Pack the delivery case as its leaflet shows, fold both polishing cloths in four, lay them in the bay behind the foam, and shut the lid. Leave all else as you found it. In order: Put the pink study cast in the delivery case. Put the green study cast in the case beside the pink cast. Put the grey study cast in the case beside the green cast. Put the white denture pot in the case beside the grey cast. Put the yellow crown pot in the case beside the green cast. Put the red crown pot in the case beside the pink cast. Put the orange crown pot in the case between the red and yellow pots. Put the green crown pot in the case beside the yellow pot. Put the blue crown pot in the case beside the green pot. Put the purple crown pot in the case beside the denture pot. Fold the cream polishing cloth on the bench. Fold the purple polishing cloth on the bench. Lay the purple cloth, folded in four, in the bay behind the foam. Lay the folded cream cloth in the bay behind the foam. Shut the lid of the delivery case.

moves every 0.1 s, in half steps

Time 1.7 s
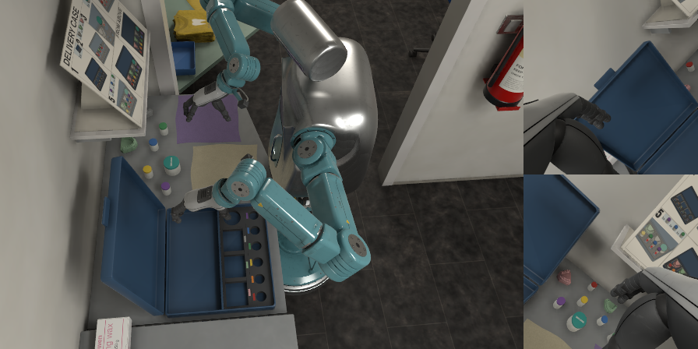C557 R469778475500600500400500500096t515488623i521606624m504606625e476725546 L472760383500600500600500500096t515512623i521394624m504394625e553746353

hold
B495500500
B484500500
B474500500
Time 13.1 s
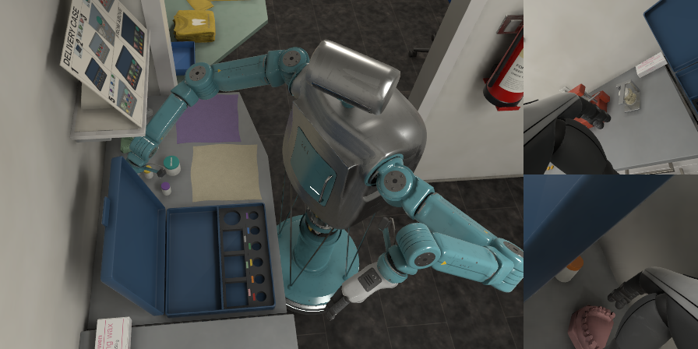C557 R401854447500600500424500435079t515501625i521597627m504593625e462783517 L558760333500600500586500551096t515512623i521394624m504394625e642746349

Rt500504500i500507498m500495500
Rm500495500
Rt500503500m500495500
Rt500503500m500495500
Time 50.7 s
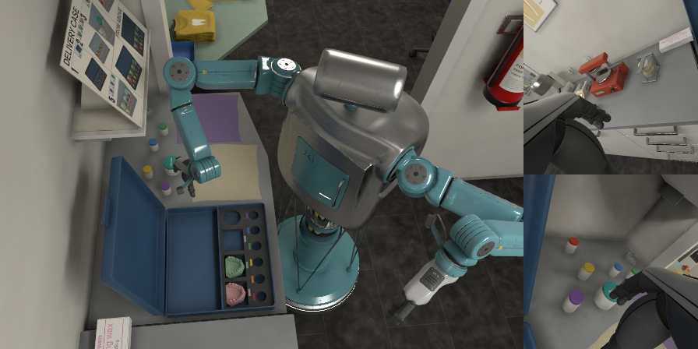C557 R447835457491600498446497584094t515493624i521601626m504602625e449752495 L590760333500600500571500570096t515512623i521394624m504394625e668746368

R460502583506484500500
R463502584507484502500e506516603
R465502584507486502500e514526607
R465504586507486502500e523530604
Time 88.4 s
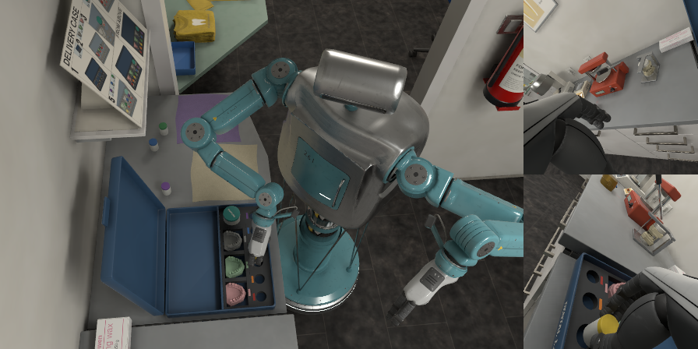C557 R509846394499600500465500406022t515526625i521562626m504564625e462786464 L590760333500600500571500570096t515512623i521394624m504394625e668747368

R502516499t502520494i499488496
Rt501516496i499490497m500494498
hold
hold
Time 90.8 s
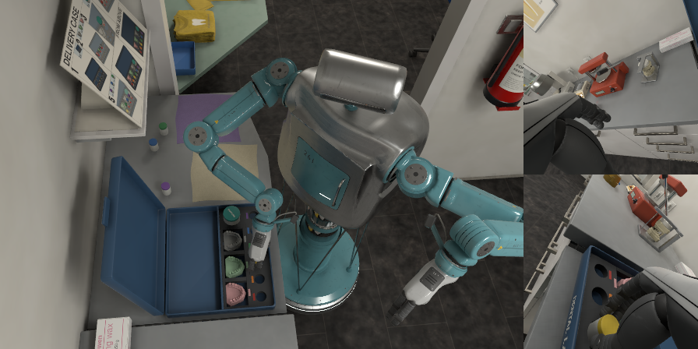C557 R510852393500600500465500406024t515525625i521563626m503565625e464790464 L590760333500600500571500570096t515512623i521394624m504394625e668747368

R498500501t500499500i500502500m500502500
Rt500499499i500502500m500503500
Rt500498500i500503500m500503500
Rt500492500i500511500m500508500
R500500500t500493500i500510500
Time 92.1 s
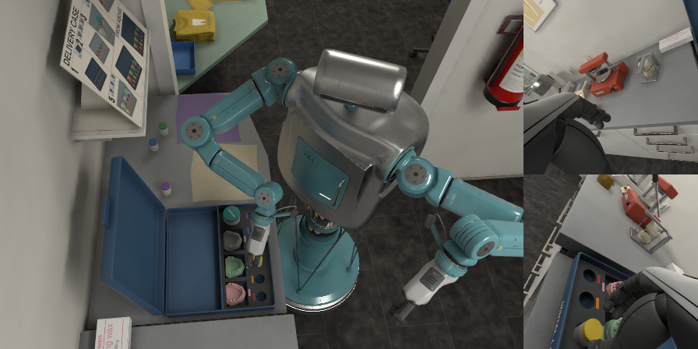C557 R508844394500600500463500407040t515519625i521575626m504574625e461785465 L590760333500600500571500570096t515512623i521394624m504394625e668747368

R468476526500518500500
R473488523500514500500
R483494513500508500500
hold
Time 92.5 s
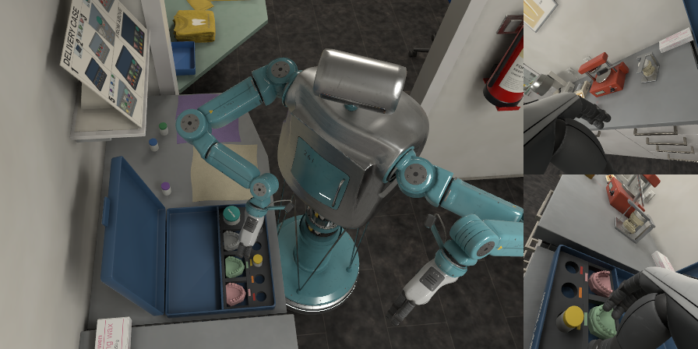C557 R502840400500600500453500411040t515519625i521575626m504574625e458783470 L589760333500600500571500570096t515512623i521394624m504394625e668747368

hold
R498500501
R485500513500506500500t500496500i500504500m501504500
R468500531500512500500
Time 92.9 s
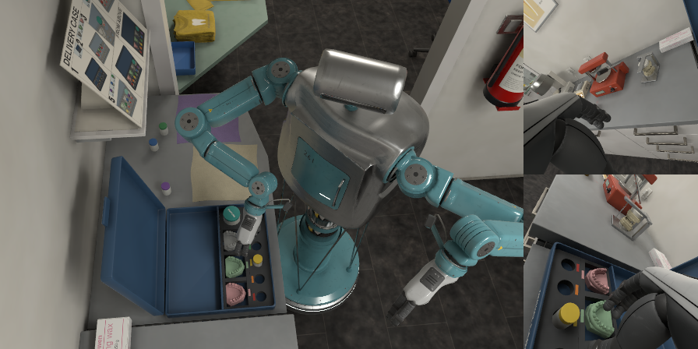C557 R501840401500600500452500413042t515518625i521575626m504575625e458783471 L590760333500600500571500570096t515512623i521394624m504394625e668747368

R448498547500516500500m500503500
R436498557500520500500
R429498563500522500500
R429498563501522502500
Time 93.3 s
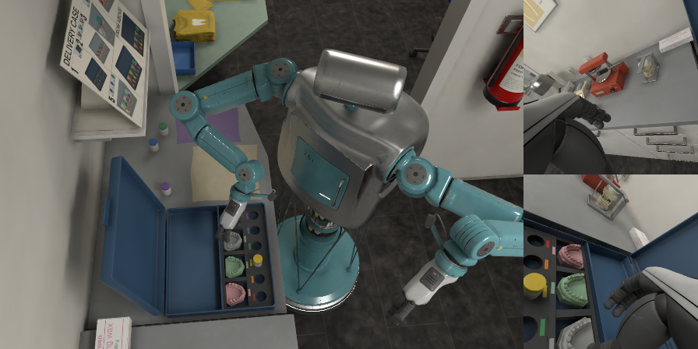C557 R486839414500600500438500421048t515515625i521578626m504578626e453781485 L589760333500600500571500570096t515512623i521394624m504394625e668747368

R429498563501522502500
R429498563499522502500
R429498561498524501500
R431498561498524501500
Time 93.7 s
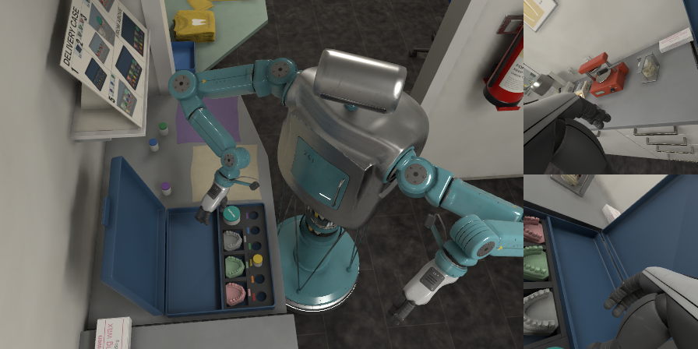C557 R471839427499600499426498433048t515515625i521578626m504578626e451778503 L590759333500600500571500570096t515512623i521394624m504394625e668747368

R430500559499522502500
R430500559499522502500
R431500561499522502500
R431502563499522504500
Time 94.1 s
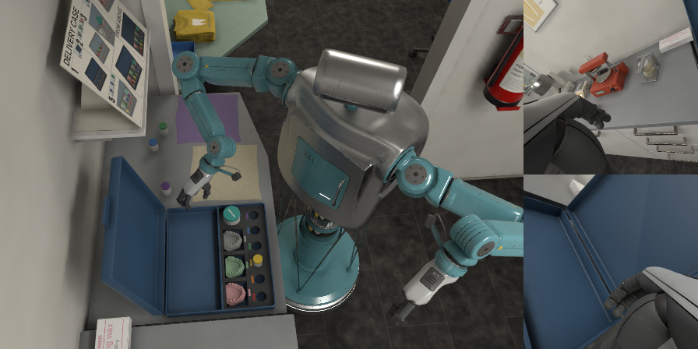C557 R457839440497600498416496446048t515515625i521578626m504578626e453774520 L590760333500600500571500570096t515512623i521394624m504394625e668747368

R431504563497524505500
R429504563498524507500
R429504563498524507500
R433502562496524507500
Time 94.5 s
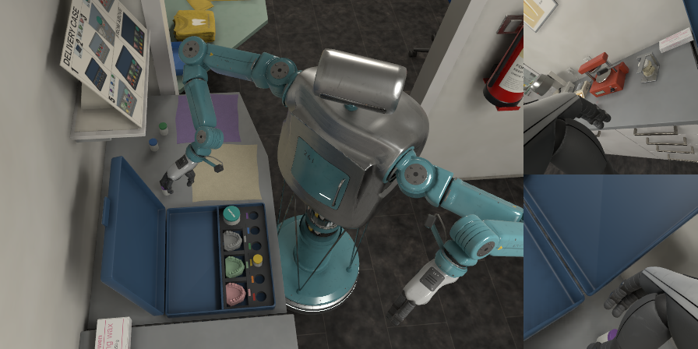C557 R444839452493600497409492459048t515515625i521578626m504578626e457770533 L590760333500600500571500570096t515512623i521394624m504394625e668747368

R433504560497522509500
R430504559497522509500
R426504554499520509500
R423506550499520509500
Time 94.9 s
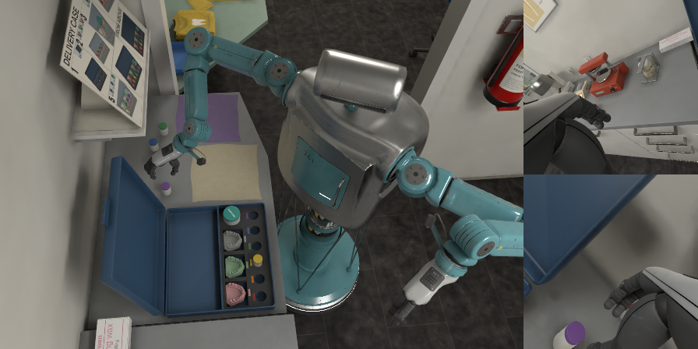C557 R426840466485599497404485476048t515515625i521578626m504578626e461768541 L590760333500600500571500570096t515512623i521394624m504394625e668747368

R420508547499518509500
R419508542499516509500
R417510536499514509500
R413514529500512506500
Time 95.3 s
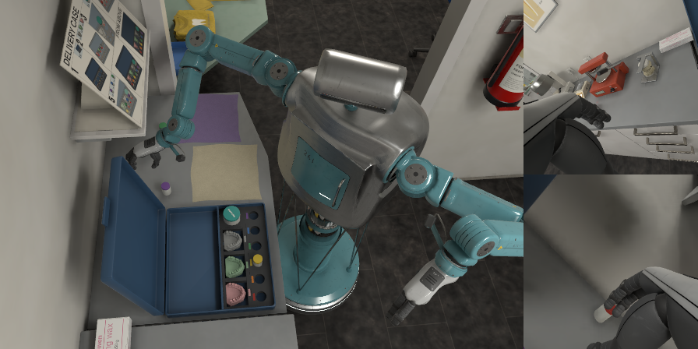C557 R409842475479598498403479487048t515515625i521578626m504578626e462767542 L590760333500600500571500570096t515512623i521394624m504394625e668747368

R411518517500510500500
R414518505501506496500e479506465
R429514499500504492500
R449510499500502492500
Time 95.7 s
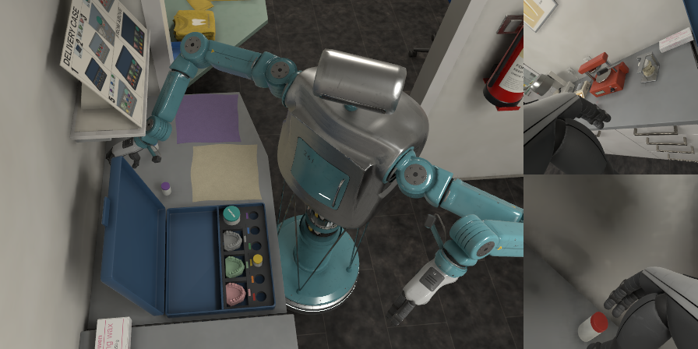C557 R392846476484599498402483492048t515515625i521578626m504578626e458769536 L589760333500600500571500570096t515512623i521394624m504394625e668747368

R477506499
hold
hold
R500500500
R499502502
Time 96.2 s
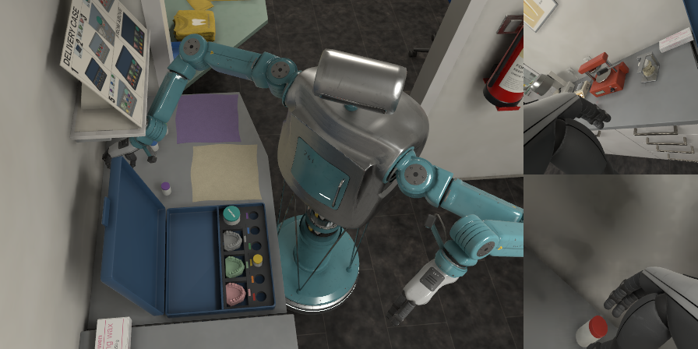C557 R390846476484599499402484492048t515515625i521578626m504578626e457769534 L590760333500600500571500570096t515512623i521394624m504394625e668747368

R492504502
R486506502
R482514501
R482520501
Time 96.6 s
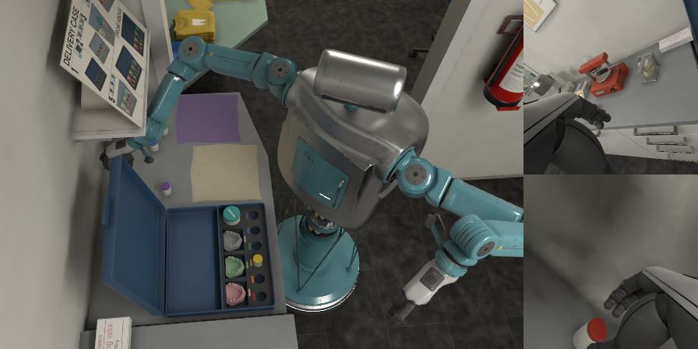C557 R387849476484599499402484492048t515515625i521578626m504578626e457770533 L590760333500600500571500570096t515512623i521394624m504394625e668747368

R488528502
R496530501
R500526500
R500518500
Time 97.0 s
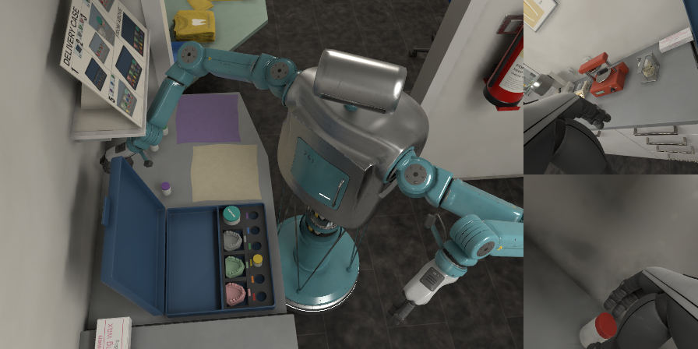C557 R386854477484599499402484491048t515515625i521578626m504578626e456772530 L590760333500600500571500570096t515512623i521394624m504394625e668747368

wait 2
R500500500
hold
Rt500504500i500497500m500497500
Rt500506500i500494500m500495500
Rt500506500m500495500
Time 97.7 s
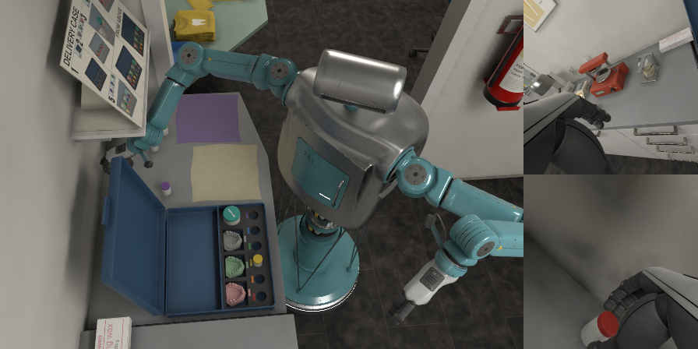C557 R386855477484599499402484492045t515517625i521577626m504577625e456773529 L590760333500600500571500570096t515512623i521394624m504394625e668747368

Rt500505500i500494500m500495500
Rt500505500i500494500m500495500
Rt500504500i500494500m500495500
Rt500505500i500494500m500495500
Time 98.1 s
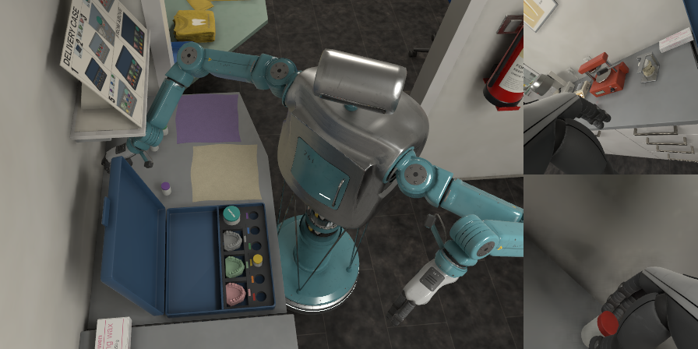C557 R386855477484599499402484492030t515524625i521568626m504569626e456773529 L590760333500600500571500570096t515512623i521394624m504394625e668747368

Rt500505500i500494500m500494500
Rt500501500i500499500m500494500
Rm500494500
Rt501507498i499494498m500499499
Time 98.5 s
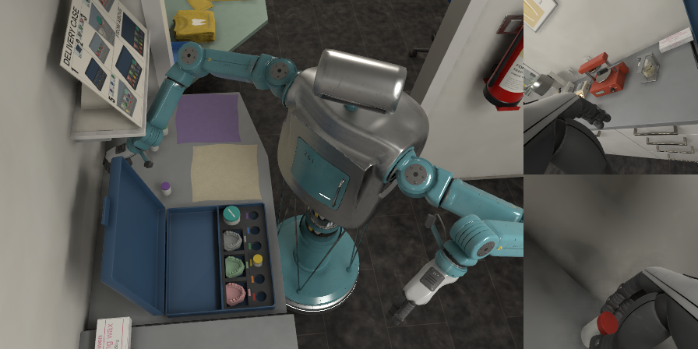C557 R386855477484599499402484492026t515524625i522566626m504564626e456773529 L590760333500600500571500570096t515512623i521394624m504394625e668747368

Rt501516496i499489497m500498498
Rt501519495i499488497m501497498
Rm501496498
Rt502516496
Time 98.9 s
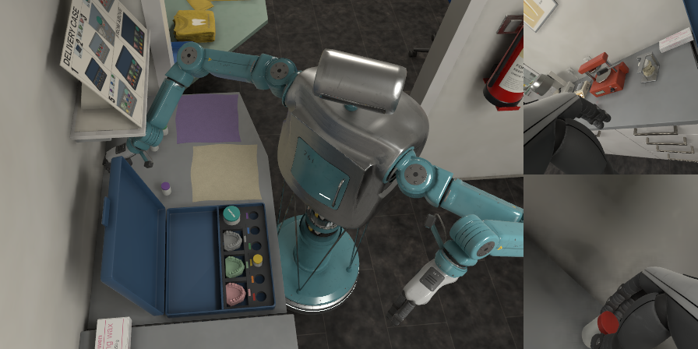C557 R386855477484599499402484492023t515526624i521565626m504565625e456773529 L590760333500600500571500570096t515512623i521394624m504394625e668747368

R502498499t502517495m500495498
R506482500
R515462500t502518495i499488496
R541452498499498504500
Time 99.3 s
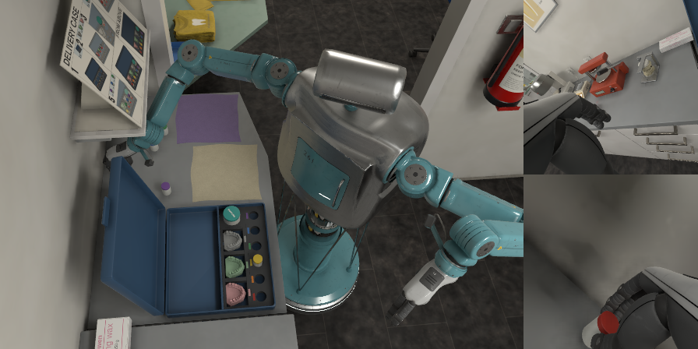C557 R388851477484599498402484492023t515527624i521565626m504564625e457771532 L589760333500600500571500570096t515512623i521394624m504394625e668747368

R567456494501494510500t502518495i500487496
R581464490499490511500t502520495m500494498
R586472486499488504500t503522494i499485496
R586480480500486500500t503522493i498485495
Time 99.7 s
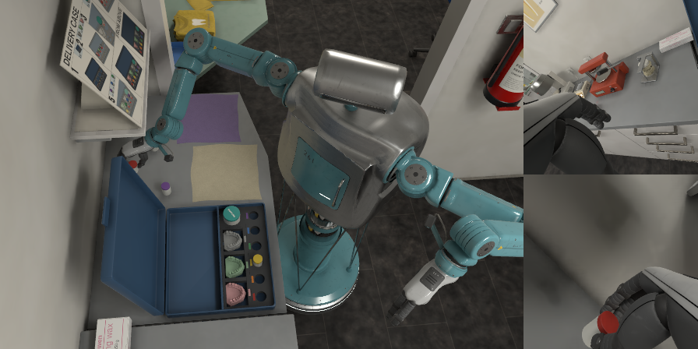C557 R403843475478598497404478486022t515527625i522565626m504564625e461767541 L590760333500600500571500570096t515512623i521394624m504394625e668747368

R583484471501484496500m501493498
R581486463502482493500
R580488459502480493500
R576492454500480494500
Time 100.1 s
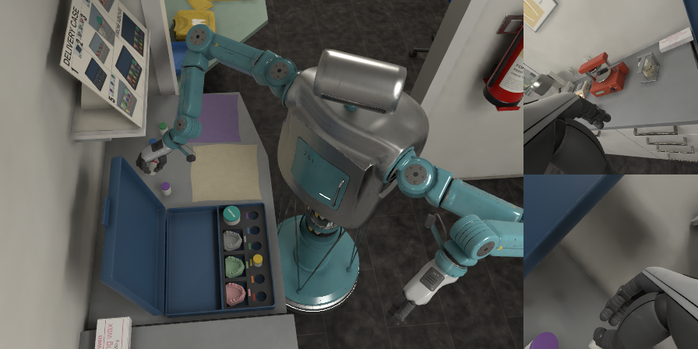C557 R421839467482598495406481473001t517541621i520553622m504560624e462767543 L590760333500600500571500570096t515512623i521394624m504394625e668747368

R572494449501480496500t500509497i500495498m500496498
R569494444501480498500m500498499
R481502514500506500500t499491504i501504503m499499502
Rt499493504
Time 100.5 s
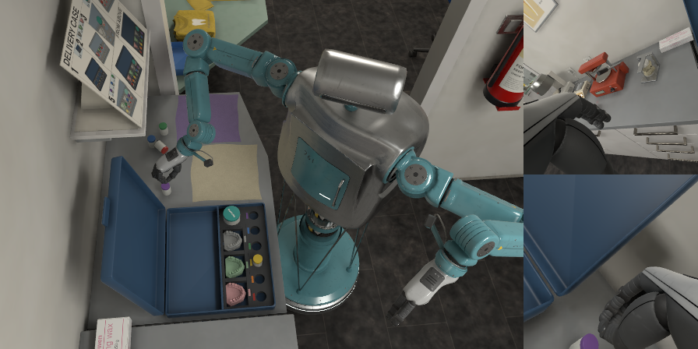C557 R430839460483598495408483465000t516543621i520554623m504556623e461768540 L590760333500600500571500570096t515512623i521394624m504394625e668747368

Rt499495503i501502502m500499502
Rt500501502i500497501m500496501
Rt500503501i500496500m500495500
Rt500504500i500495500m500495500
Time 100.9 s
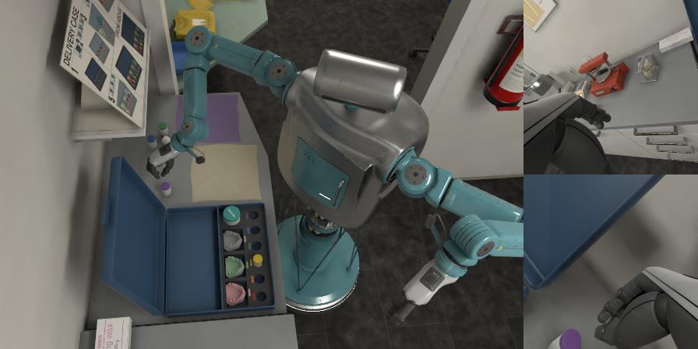C557 R426839463483598495407483469001t515538625i521555626m504553626e462767542 L590760333500600500571500570096t515512623i521394624m504394625e668747368

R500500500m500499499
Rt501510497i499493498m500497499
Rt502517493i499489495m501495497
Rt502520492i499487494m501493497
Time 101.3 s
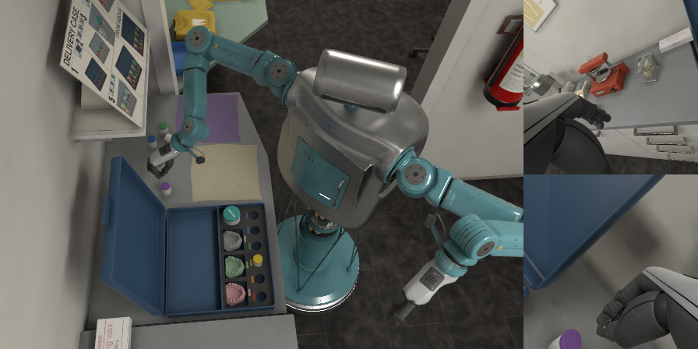C557 R426839463483598495407483469000t515542624i521552625m504551625e462767542 L590760333500600500571500570096t515512623i521394624m504394625e668747368

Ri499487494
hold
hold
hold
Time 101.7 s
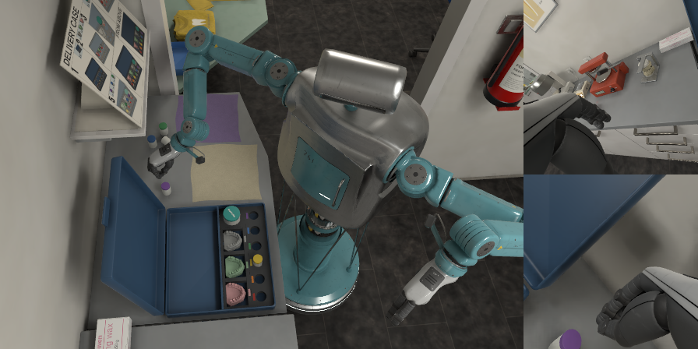C557 R426839463483598495407483469000t515544623i522551625m505549624e462767542 L590760333500600500571500570096t515512623i521394624m504394625e668747368

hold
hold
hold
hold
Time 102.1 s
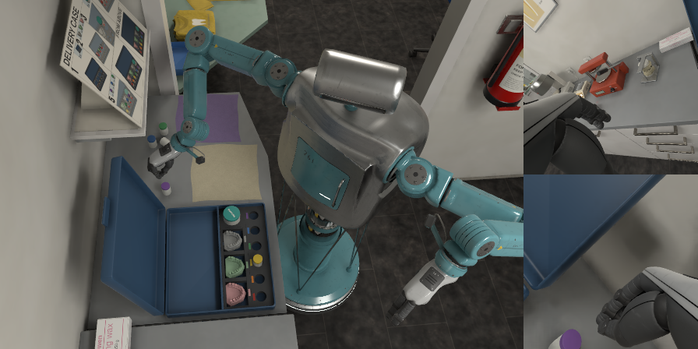C557 R426839463483598495407483469000t515544623i522551625m505549624e462767542 L590760333500600500571500570096t515512623i521394624m504394625e668747368

hold
hold
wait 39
R499500504498508499500
R500498508497516497500t502508496i499496497m499502499
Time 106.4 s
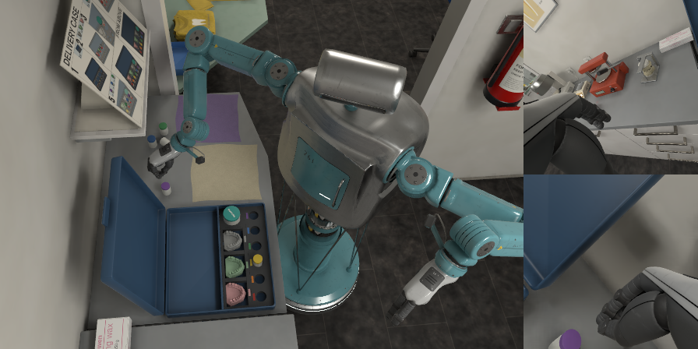C557 R426839463483598495406483469000t515544623i522551625m505549624e462767542 L590760333500600500571500570096t515512623i521394624m504394625e668747368

R502496512496526495500t501487501i501513501m499516502
R500496515494534494500t501474502i501524501m499527502
R501498518494536494500t501474502i500524501m500522501
R502498520494536494500t500480501i499517500m500515500
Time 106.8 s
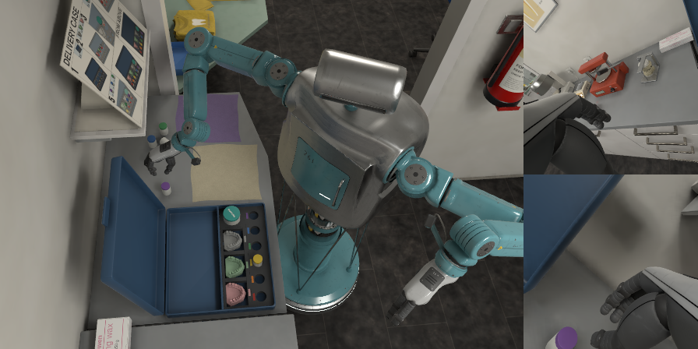C557 R427838467487599494401486493033t516524625i523572626m504572626e461768540 L590760333500600500571500570096t515512623i521394624m504394625e668747368

R501498518493536496500t499490499m500507499
R501498518493538498500
R501498518493538496500
R500498519493536496500t500499500
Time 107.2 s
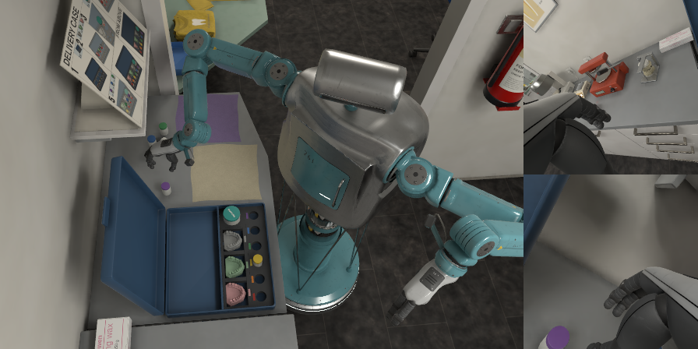C557 R427838471487599491403489521049t515515624i522579626m504579625e460769539 L590760333500600500571500570096t515512623i521394624m504394625e668747368

R500498521493536498500
R500500521494536500500
R500500521494536500500
R500500521494536500500
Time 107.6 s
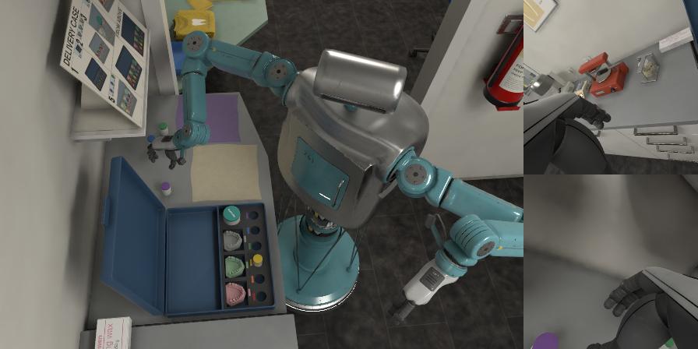C557 R427838475486598490410492543050t515514624i522579626m504579625e459769538 L590760333500600500571500570096t515512623i521394624m504394625e668747368

R502500520491538499500
R503500522491538499500
R501500523492536500500
R501500523492536502500
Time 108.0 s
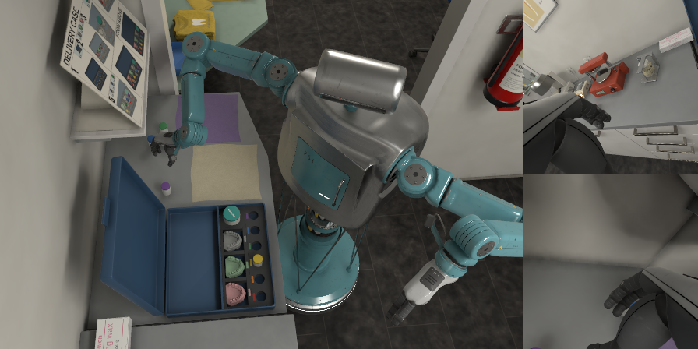C557 R427837479483598488425496566050t515514624i522579626m504579625e459770537 L590760333500600500571500570096t515512623i521394624m504394625e668747368

R501500523493536504500
R503502522493536504500
R503502522492536507500e497494497
R501502525493536511500e496494495
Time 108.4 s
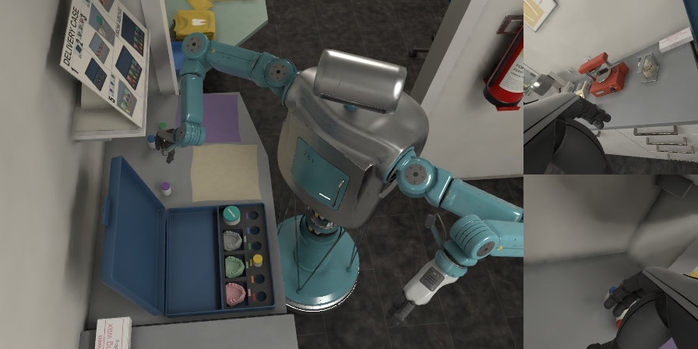C557 R428838485476596487449499586050t515514624i522579626m504579625e459770536 L590760333500600500571500570096t515512623i521394624m504394625e668747368

R501502525495534512500e498504494
R503504524497534511500
R503504524495536512500
R501504523495536512500
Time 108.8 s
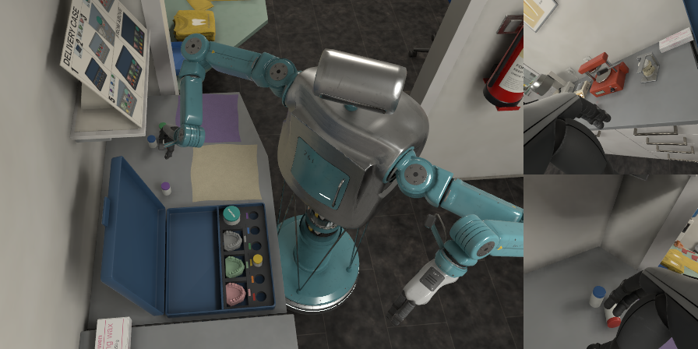C557 R428838490464593491473498596050t515514624i522579626m504579625e459771536 L590760333500600500571500570096t515512623i521394624m504394625e668747368

R500504521498534513500
R502504520498534513500
R502504520498536513500
R502504520500536513500
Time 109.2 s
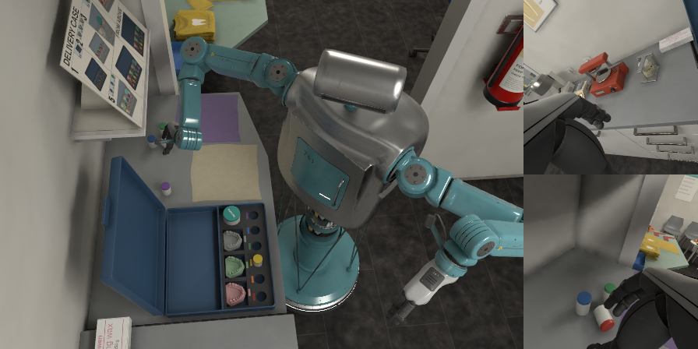C557 R428839495454589500498499600050t515514624i522579626m504579625e458772534 L590760333500600500571500570096t515512623i521394624m504394625e668747368

R500506521502534512500
R500506521501534510500
R501506518501536510500
R501508516501538510500
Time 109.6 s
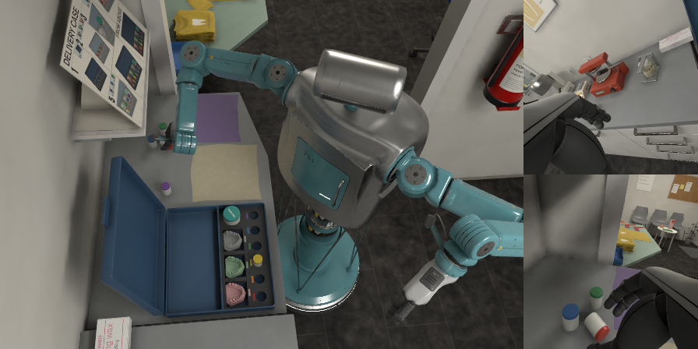C557 R428840500449585513524499597050t515514624i522579626m504579625e457775532 L590760333500600500571500570096t515512623i521394624m504394625e668747368

R498510515503536510500e492504480
R498512515505536511500e489498476
R498514515505536511500e490502474
R498518513507536510500e492508475
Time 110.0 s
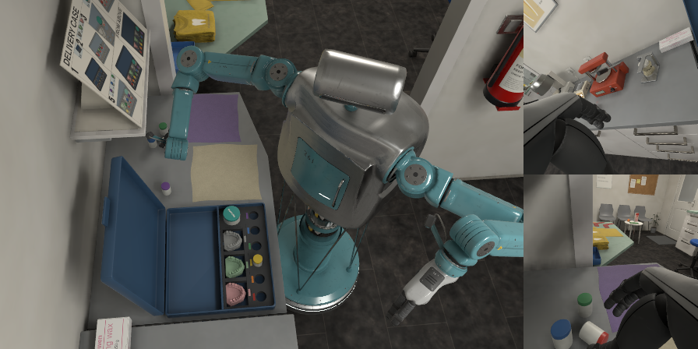C557 R427842503448580530549500587050t515514624i522579626m504579625e455775527 L590760333500600500571500570096t515512623i521394624m504394625e668747368

R498520513507534508500e494514475
R499520511507532508500e494514475
R499516509506528506500
R499510504504520505500
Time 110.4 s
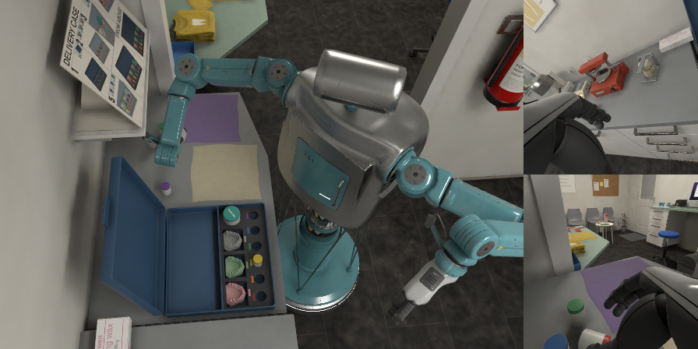C557 R427846506452575546569499573050t515514624i522579626m504579625e454778521 L590760333500600500571500570096t515512623i521394624m504394625e668747368

hold
R501502502501502502500
hold
hold
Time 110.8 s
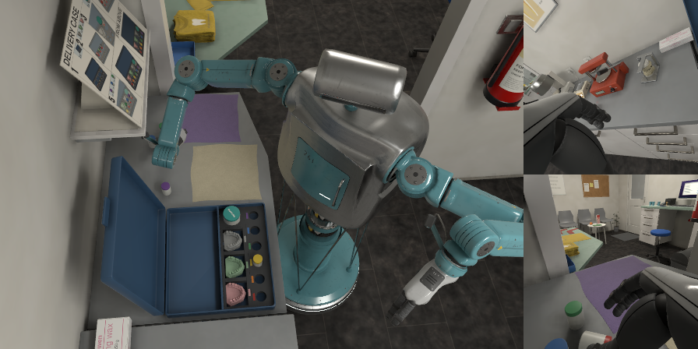C557 R427847507453574548572500570050t515514624i522579626m504579625e454779521 L590760333500600500571500570096t515512623i521394624m504394625e668747368

hold
R499504502500498500500
R497508503500496500500
R495510506499494498500
R497510505499494498500e498494499
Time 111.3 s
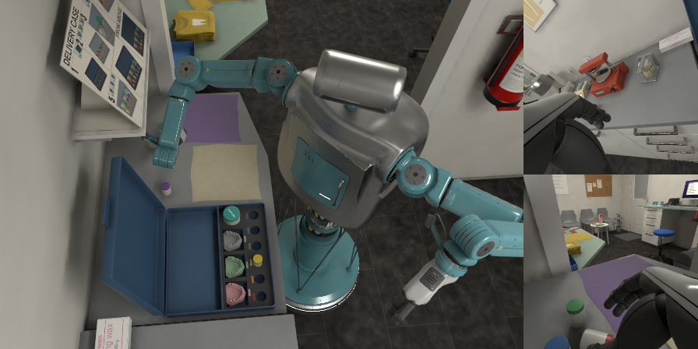C557 R427848508452574547570499572050t515514624i522579626m504579625e454779521 L590760333500600500571500570096t515512623i521394624m504394625e668747368

R497510505500496500500
R497510503500496500500
R497512503498494501500
R497512503
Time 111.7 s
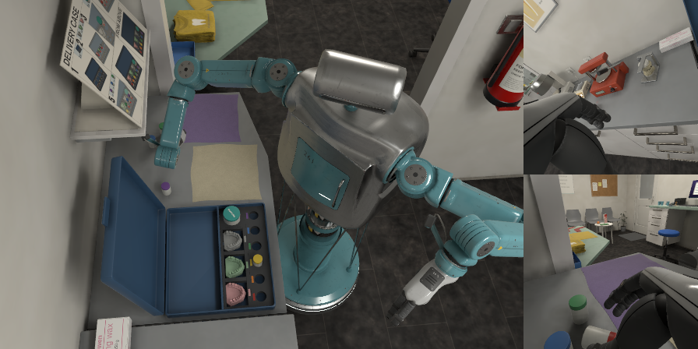C557 R426850508450574545567500574050t515514624i522579626m504579625e454779521 L590760333500600500571500570096t515512623i521394624m504394625e668747368

R499510502500498500500
R499512502
R499512502
R499512502
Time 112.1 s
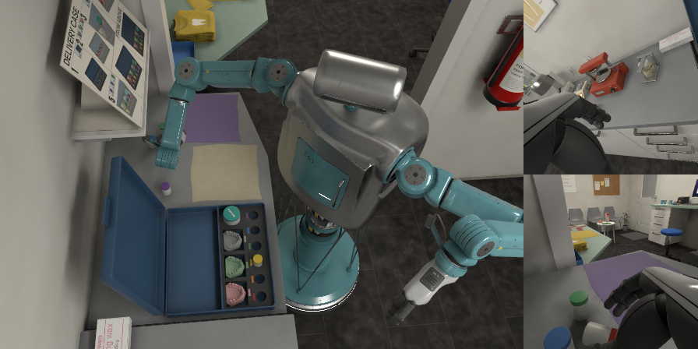C557 R425853509450574544566500575050t515514624i522579626m504579625e454780520 L590760333500600500571500570096t515512623i521394624m504394625e668747368

R500512500
R500512500
R500510500
R500510500
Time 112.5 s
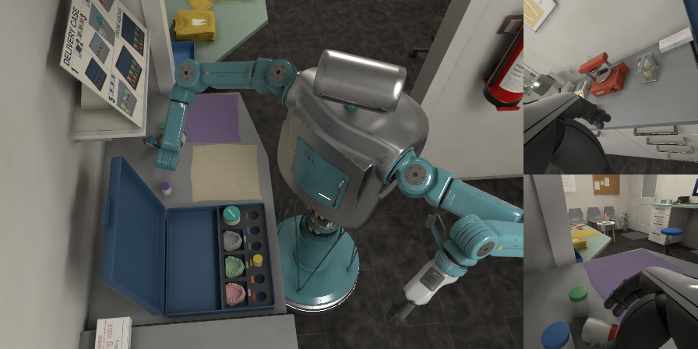C557 R425855509450574545566500575050t515514624i522579626m504579625e454781519 L590760333500600500571500570096t515512623i521394624m504394625e668747368

R500512500
R500512500
R500512500
R500508500
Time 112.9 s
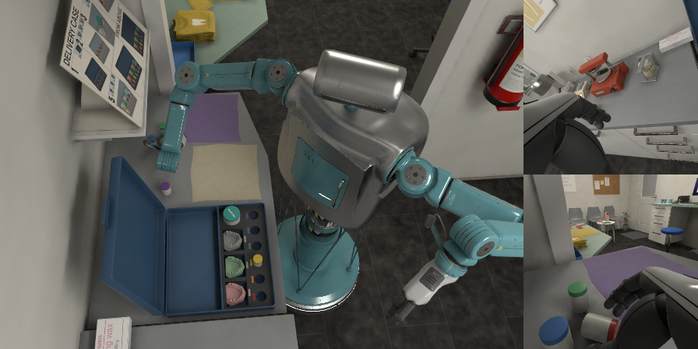C557 R425858509450574545566500575050t515514624i522579626m504579625e454782518 L590760333500600500571500570096t515512623i521394624m504394625e668747368

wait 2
Rt500501500i500498499m500499500
Rt500507500i500493499m500494500
Rt500512500i500488500m500488500
Rt500512500m500489500
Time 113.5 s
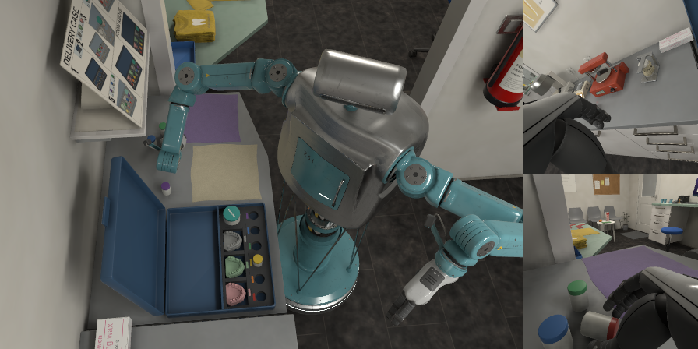C557 R425858509450574544566500575038t515520624i522573625m504573625e454782518 L590760333500600500571500570096t515512623i521394624m504394625e668747368

Rt500503500i499499500m501500500
Ri500499500m501500500
Rt500501500i500497500m500499500
Rt501510498i500491498m500494499
